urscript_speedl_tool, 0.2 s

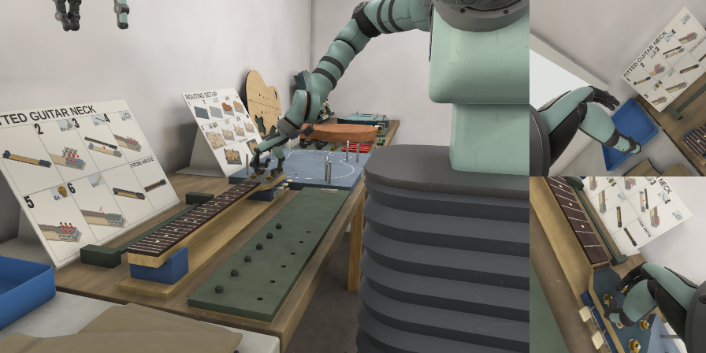R 6 270 1122, 0 100 0, -100 0 -4, 8, tips 14 25 91, 15 54 92, 5 37 62. L -227 -61 631, 0 100 0, 94 0 -34, 70, tips 12 2 105, 18 -80 105, 3 -81 105. Base. Camera 329, 0 24 97, 100 0 0

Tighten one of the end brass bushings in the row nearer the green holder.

speedl(in_tool([0.002, -0.004, 0.023, 0.00, 0.00, -0.07]), a=5) # right
rq_move(230) # right
set_thumb([0.000, 0.000, 0.000]) # right
set_index([0.000, 0.000, 0.000]) # right
set_middle([0.000, 0.000, 0.000]) # right
speedl(in_tool([0.000, 0.000, 0.000, 0.00, 0.00, 0.00]), a=5) # left
rq_move(34) # left
set_thumb([0.000, 0.000, 0.000]) # left
set_index([0.000, 0.000, 0.000]) # left
set_middle([0.000, 0.000, 0.000]) # left
set_base([0.000, 0.000, 0.00])
